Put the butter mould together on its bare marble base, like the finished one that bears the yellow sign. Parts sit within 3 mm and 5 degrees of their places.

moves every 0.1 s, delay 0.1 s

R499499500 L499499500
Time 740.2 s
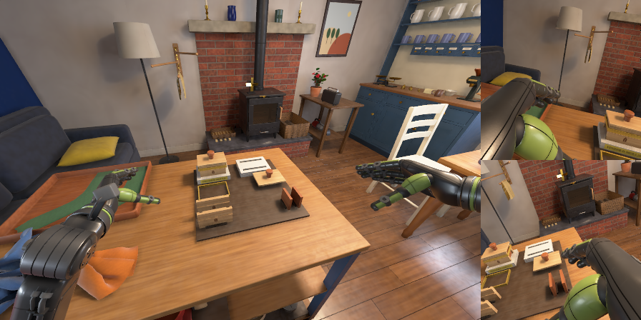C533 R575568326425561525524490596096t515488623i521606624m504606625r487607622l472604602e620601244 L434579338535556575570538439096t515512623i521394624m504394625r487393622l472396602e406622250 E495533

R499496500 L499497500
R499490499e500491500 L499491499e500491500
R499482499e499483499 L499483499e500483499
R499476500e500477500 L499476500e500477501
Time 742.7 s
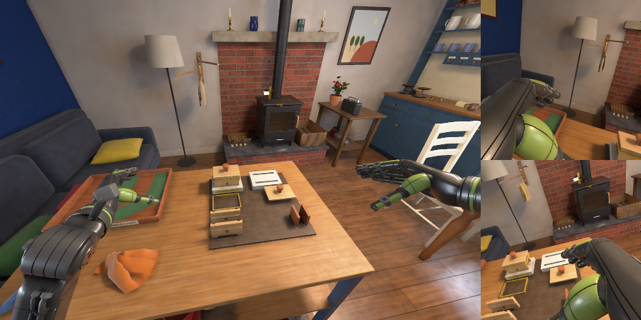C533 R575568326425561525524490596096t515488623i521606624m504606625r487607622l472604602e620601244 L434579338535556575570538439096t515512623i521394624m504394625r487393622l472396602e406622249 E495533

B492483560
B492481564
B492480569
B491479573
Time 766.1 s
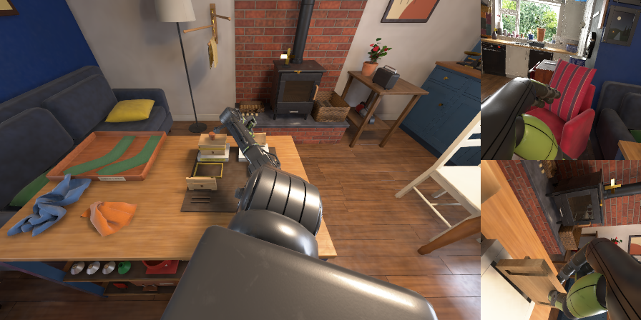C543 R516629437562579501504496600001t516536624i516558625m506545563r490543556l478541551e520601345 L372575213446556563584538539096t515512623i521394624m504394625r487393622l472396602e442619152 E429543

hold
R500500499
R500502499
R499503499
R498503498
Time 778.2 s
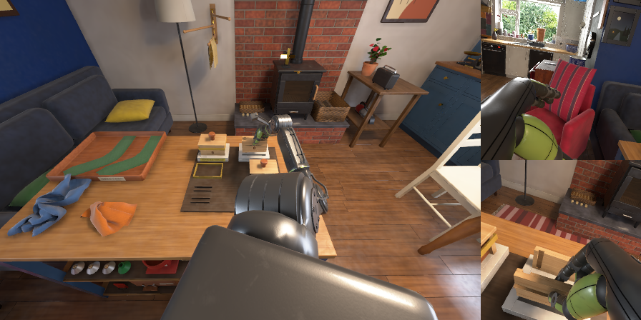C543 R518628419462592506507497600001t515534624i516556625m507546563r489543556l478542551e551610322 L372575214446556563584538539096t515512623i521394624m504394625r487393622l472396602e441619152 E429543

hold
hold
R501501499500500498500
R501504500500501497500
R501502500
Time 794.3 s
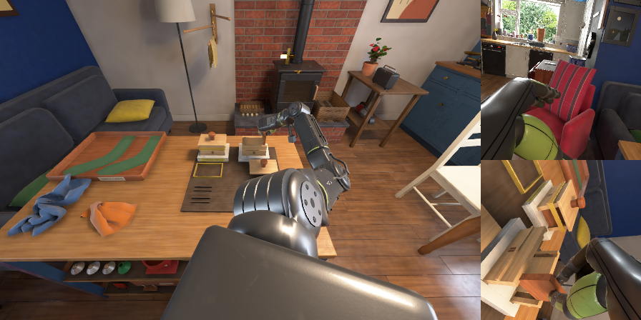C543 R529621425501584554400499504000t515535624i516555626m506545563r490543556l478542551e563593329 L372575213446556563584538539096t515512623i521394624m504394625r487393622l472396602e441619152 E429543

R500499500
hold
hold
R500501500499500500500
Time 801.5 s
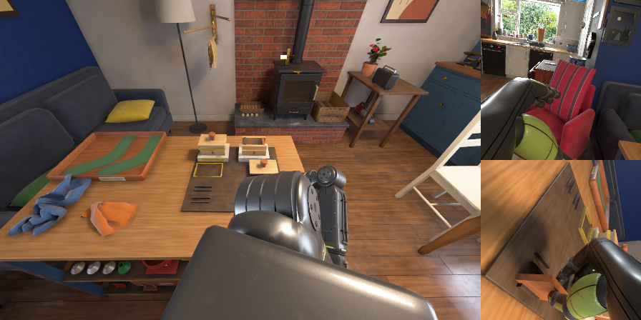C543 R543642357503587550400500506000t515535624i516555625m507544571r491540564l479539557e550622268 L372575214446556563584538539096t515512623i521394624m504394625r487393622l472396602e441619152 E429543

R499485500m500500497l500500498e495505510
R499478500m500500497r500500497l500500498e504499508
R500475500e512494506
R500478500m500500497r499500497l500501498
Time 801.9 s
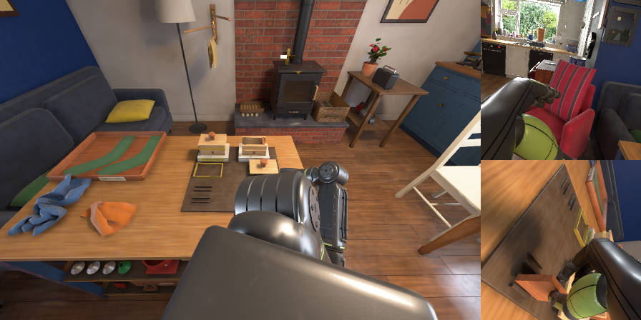C543 R542636357503586550400500506000t515535624i516555625m507544568r491540561l479539554e550623271 L372575214446556563584538539096t515512623i521394624m504394625r487393622l472396602e441619152 E429543

R499484500
R500491500m500500497r500501498l500501498
hold
R499499500500499500500
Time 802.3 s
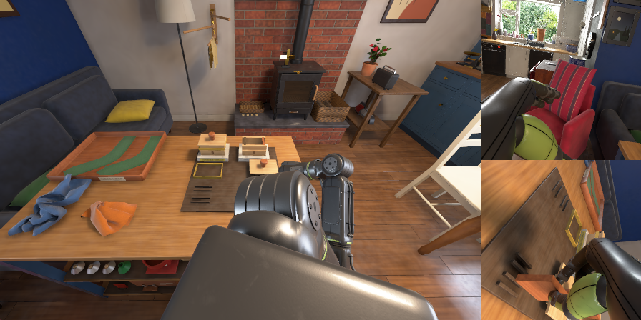C543 R543629357503587550400500506000t515535624i516555625m507544565r490540558l479540552e553621272 L372575214446556563584538539096t515512623i521394624m504394625r487393622l472396602e441619152 E429543

Rm500501498r499501499l500501499
R499499501
R496496507
R492493514r500502499
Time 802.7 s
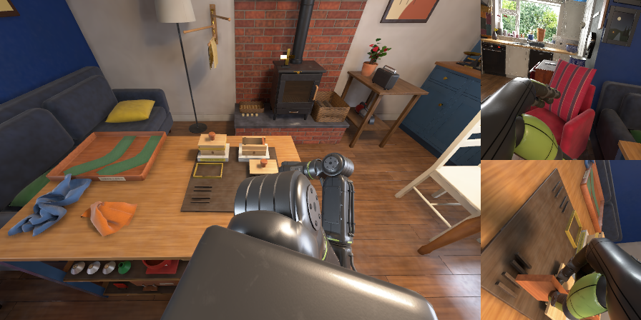C543 R542629357503587550400500505000t515535624i516555625m507545563r490541557l478541551e553621273 L372575214446556563584538539096t515512623i521394624m504394625r487393622l472396602e441619152 E429543

R487491523501500501500
R483489531
R479487538502501500500
R476486542e496499543
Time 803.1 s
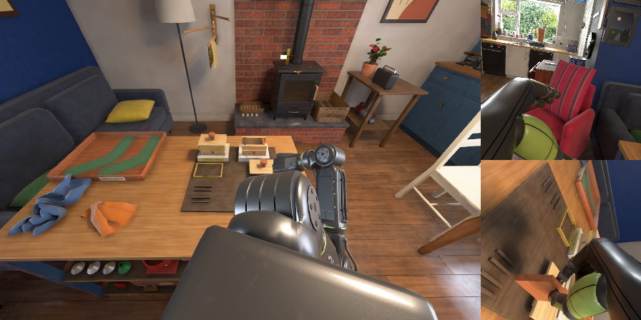C543 R538626367502586551400499505000t515535624i516555625m507545562r490543556l478541551e555621283 L372575214446556563584538539096t515512623i521394624m504394625r487393622l472396602e441619152 E429543

R475486543502500501500e493497545
R476486543
R476487542502500501500
R476488542503500501500
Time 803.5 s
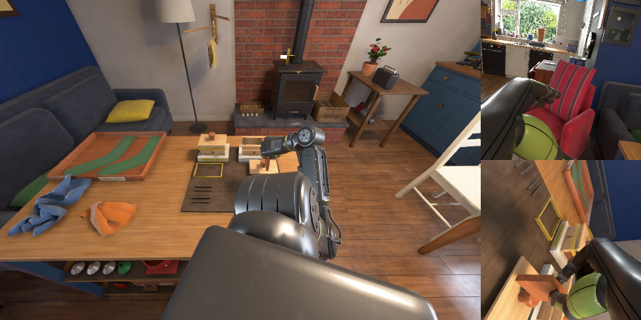C543 R527620386502585552400498506000t515535624i516555625m507545562r490543556l478541551e553619302 L372575214446556563584538539096t515512623i521394624m504394625r487393622l472396602e442619152 E429543

R476488543
R475489543502500501500
R475490543503500501500
R476492542
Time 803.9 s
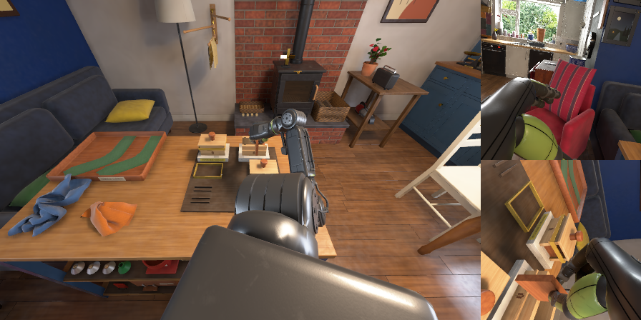C543 R517616405501584554400497505000t515535624i516555625m507545562r490543556l478541551e549613319 L372575214446556563584538539096t515512623i521394624m504394625r487393622l472396602e442619152 E429543

R479495538502500501500
R482499532502500501500
R487504522502500501500
R492506512
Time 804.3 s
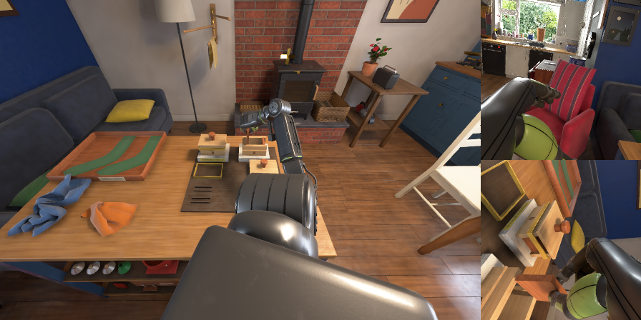C543 R508614422500583556400496505000t515535624i516555625m507545562r490543556l478541551e544607332 L372575213446556563584538539096t515512623i521394624m504394625r487393622l472396602e442619152 E429543

R497505504
hold
R500499498501500500500
hold
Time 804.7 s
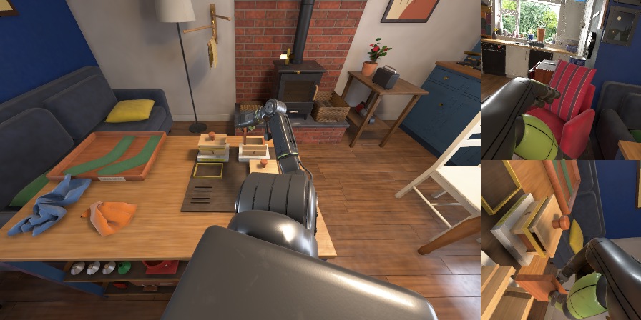C543 R506617426499582557400496505000t515535624i516555625m507545562r490543556l478541551e543606334 L372575213446556563584538539096t515512623i521394624m504394625r487393622l472396602e442619152 E429543

R500499499
hold
R500502499
R500504499501500499500
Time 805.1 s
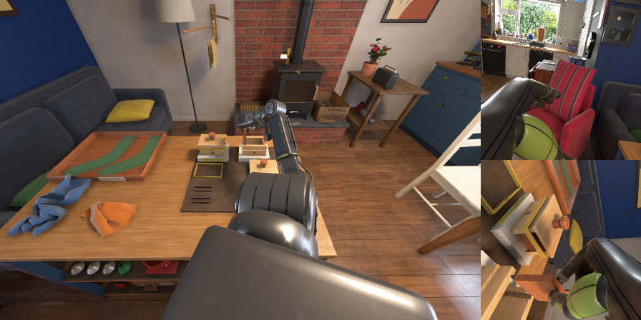C543 R506617426500582558400496505000t515535624i516555625m507545562r490543556l478541551e542606333 L372575213446556563584538539096t515512623i521394624m504394625r487393622l472396602e442619152 E429543

hold
R500500498
R500501498
R500502497
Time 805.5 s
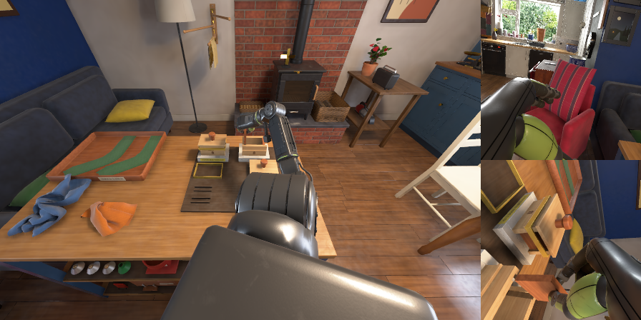C543 R506618425500581558400497505000t515535624i516555625m507545562r490543556l478541551e542607333 L372575213446556563584538539096t515512623i521394624m504394625r487393622l472396602e442619152 E429543

R500503497
R500503498
R500504499
R500503499e496503499
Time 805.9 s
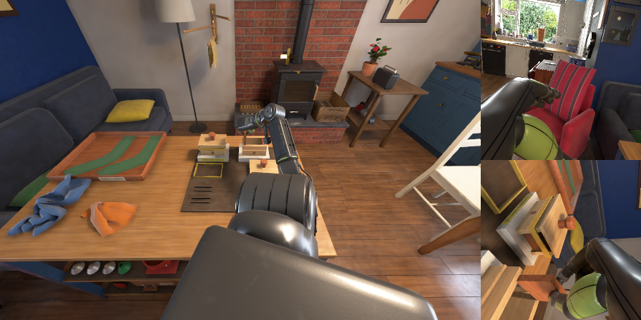C543 R506620425500581558400497505000t515535624i516555625m507545562r490543556l478541551e542608332 L372575213446556563584538539096t515512623i521394624m504394625r487393622l472396602e442619152 E429543

R500501499499500500500
R500500500
R500499500498500500500
R500499500
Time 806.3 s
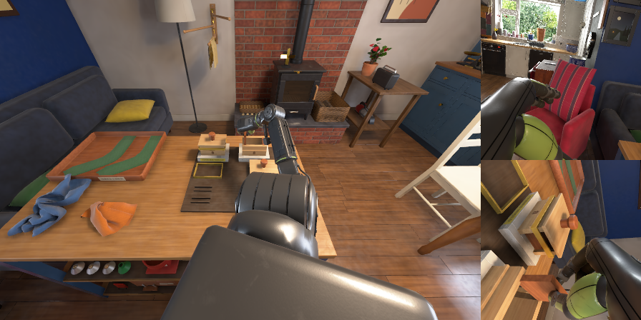C543 R506622425500582557400497505000t515535624i516555625m507545562r490543556l478541551e541608332 L372575213446556563584538539096t515512623i521394624m504394625r487393622l472396602e442619152 E429543

R500499500498500500500
R500499500
R500498500499500500500
R500499500498500500500
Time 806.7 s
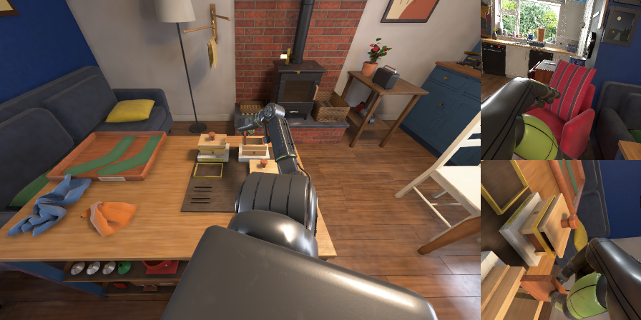C543 R506622426500584555400497505000t515535624i516555625m507545562r490543556l478541551e541607333 L372575213446556563584538539096t515512623i521394624m504394625r487393622l472396602e442619152 E429543

hold
hold
hold
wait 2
R500500500499501500500
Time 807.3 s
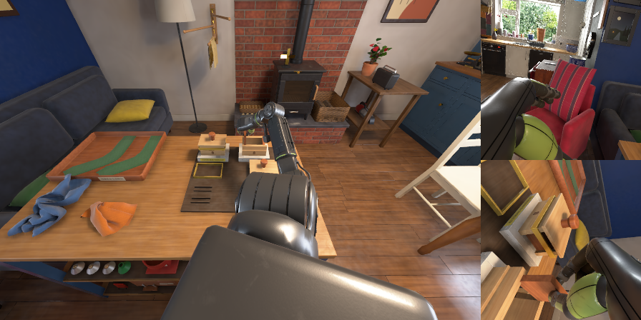C543 R506622426500585553400497505000t515535624i516555625m507545562r490543556l478541551e541606334 L372575213446556563584538539096t515512623i521394624m504394625r487393622l472396602e442619152 E429543

R500502500498501500500
R500504500498500500500
R501508500
R501513500499500500500
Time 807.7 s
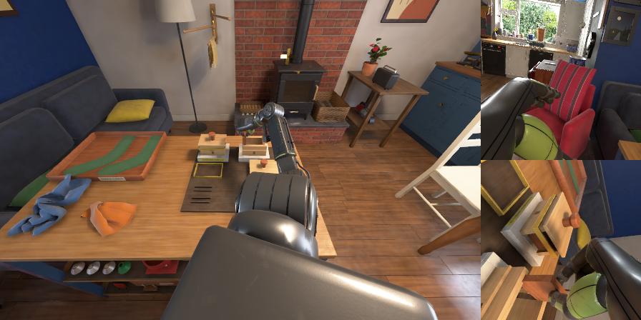C543 R506623426501586551400497506000t515535624i516555625m507545562r490543556l478541551e541606335 L372575213446556563584538539096t515512623i521394624m504394625r487393622l472396602e442619152 E429543

R500516499
R500518499
R500517499
R500513499
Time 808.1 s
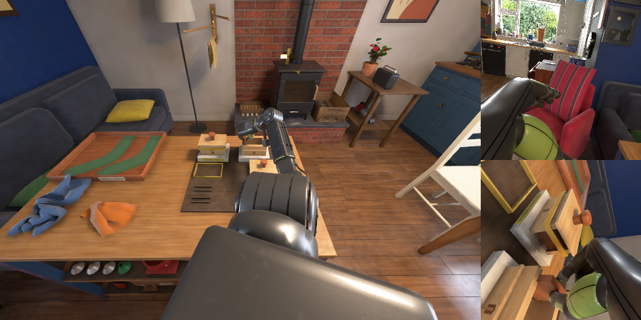C543 R506631426501586550400497506000t515535624i516555625m507545562r490543556l478541551e540607333 L372575213446556563584538539096t515512623i521394624m504394625r487393622l472396602e442619152 E429543

R500508499
hold
hold
Rt502509497i502491497
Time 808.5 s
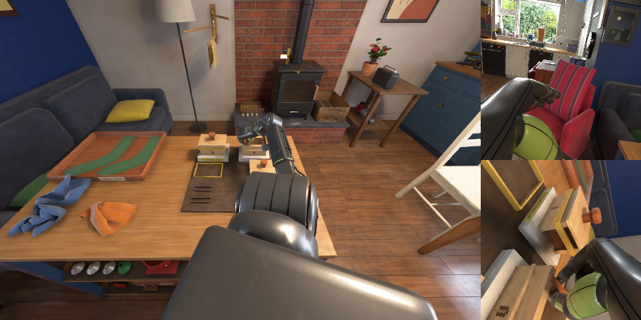C543 R506635426501586551400497506000t515535624i516555625m507545562r490543556l478541551e540609332 L372575213446556563584538539096t515512623i521394624m504394625r487393622l472396602e442619152 E429543

Rt501503499i501497499
Rt500499500i500501500
Rt500497500i499503500
Rt500495500i499505500
Rt500489500i498512499m500499505r500500503l500500503
R500499499t500493500i499510500m500499504r500499504l500499503
Rm500499508r500498507l501498506
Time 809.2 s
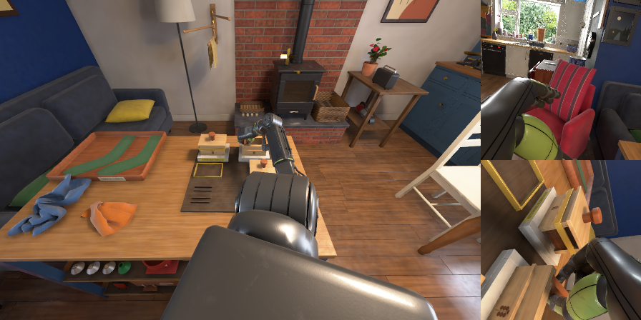C543 R506635426501586551400497506008t515529624i516561625m507545563r490543557l478541551e540609332 L372575213446556563584538539096t515512623i521394624m504394625r487393622l472396602e442619152 E429543

Rm500500505r500499504l500499503
Rr500501503
R500497498m499500502r500500502l500500502
R499489496500501500500t500501500m499500502
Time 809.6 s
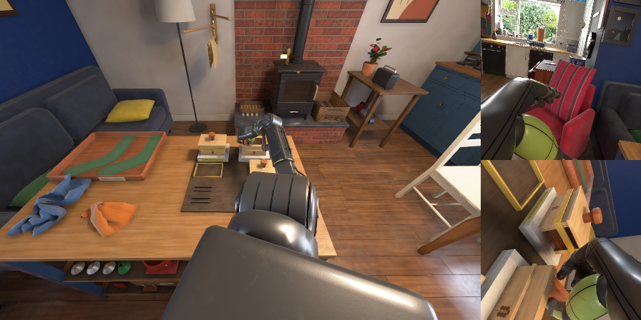C543 R506635426501586551400497506016t515525624i515568626m507544570r490541563l478540556e540609332 L372575213446556563584538539096t515512623i521394624m504394625r487393622l472396602e442619152 E429543

R498481494499502500500
R492478491497507500500m500500502r500499502l500500502
R486481489496513501500m500500502
R483486487495517501500
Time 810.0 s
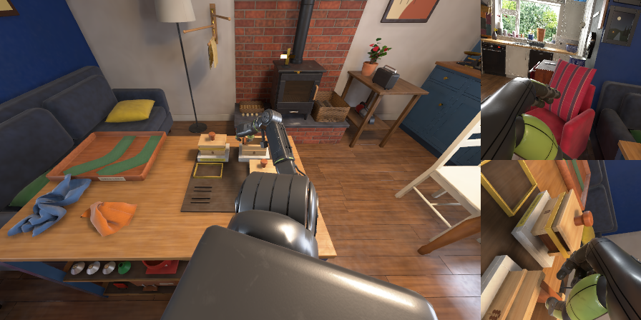C543 R504629424503587549401497511015t515526624i515568626m506544572r490541565l478540558e540609332 L372575213446556563584538539096t515512623i521394624m504394625r487393622l472396602e442619152 E429543

R482490487494518501500l501499501
R482493488494518502500m500500501
R482495488494517502500e484509497
R482496488495517503500
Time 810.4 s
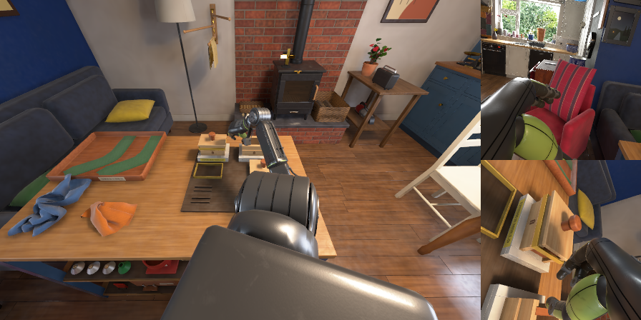C543 R497625419513591539407497537015t515526624i515568626m506543574r490540566l479539560e537612330 L372576213446556563584538539096t515512623i521394624m504394625r487393622l472396602e442619152 E429543

R482497488495518503500
R483499488495518503500
R483499488495517503500
R483499488495517503500
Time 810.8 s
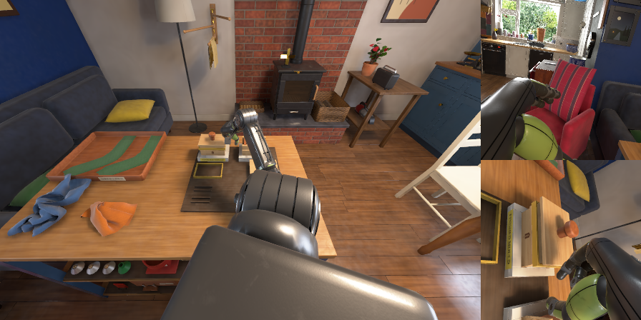C543 R489624413518594528421497561015t515526624i515568626m506543574r490540566l479539560e529615329 L372575214446556563584538539096t515512623i521394624m504394625r487393622l472396602e442619152 E429543

R484500488496517504500
R484501488496518504500
R484502487496518504500
R483501487497517505500
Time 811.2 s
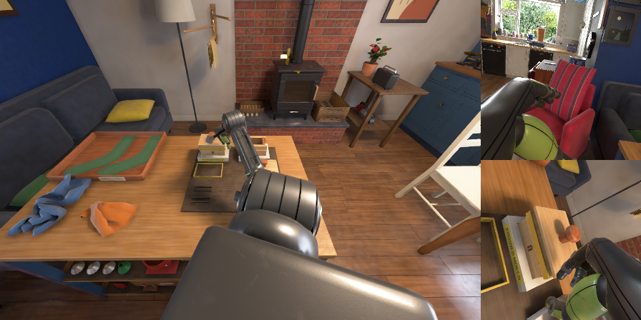C543 R482625408519597517440498580015t515526624i515568626m506543574r490540566l479539560e521618328 L372575214446556563584538539096t515512623i521394624m504394625r487393622l472396602e442619152 E429543

R484503488497517505500
R484504488497517505500
R484504488497517505500
R485505487498517505500
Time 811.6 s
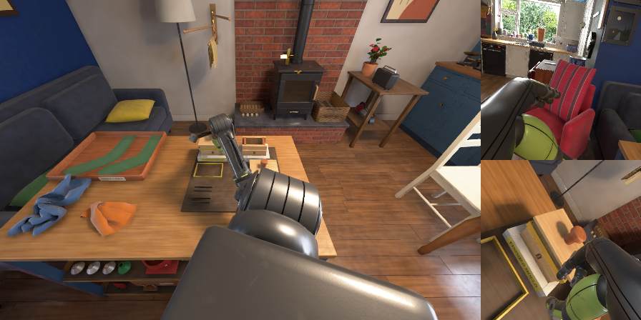C543 R475627403514599508463498593015t515526624i515568626m506543574r490540566l479539560e512620325 L372575214446556563584538539096t515512623i521394624m504394625r487393622l472396602e442619152 E429543

R485507487499518505500
R485509488499517505500
R487511489499515505500
R491513492499511504500
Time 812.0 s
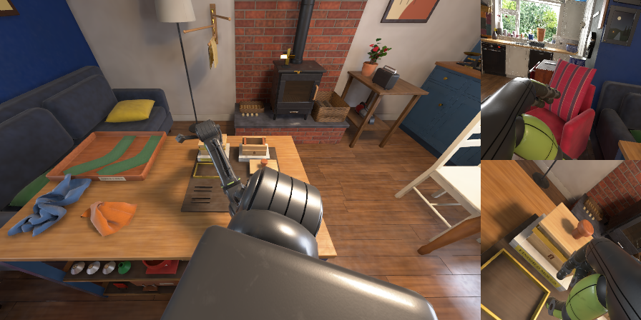C543 R468630398508600502489499599015t515526624i515568626m506543574r490540566l479539560e503622320 L372575214446556563584538539096t515512623i521394624m504394625r487393622l472396602e442619152 E429543

R494513494500507502500
R497507497500504501500
hold
R501499499
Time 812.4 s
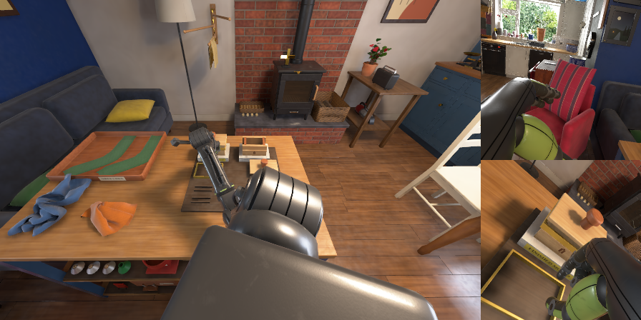C543 R464635395504600501501499600015t515526624i515568626m506543574r490540566l479539560e500624316 L372575214446556563584538539096t515512623i521394624m504394625r487393622l472396602e442619152 E429543

hold
R501499499
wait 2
R502498500
hold
R501499499
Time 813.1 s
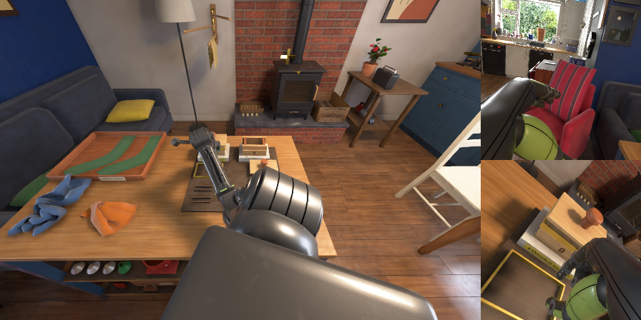C543 R465635396504600501501499600015t515526624i515568626m506543574r490540566l479539560e500624316 L372575214446556563584538539096t515512623i521394624m504394625r487393622l472396602e442619152 E429543

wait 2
Rt500499501i500501501m500500501
Rt500491502i500511502m500500509
Rt500478502i503522501m499513533
Rt500468499i506530499m497542547
Rt501473498i506523498m498554540
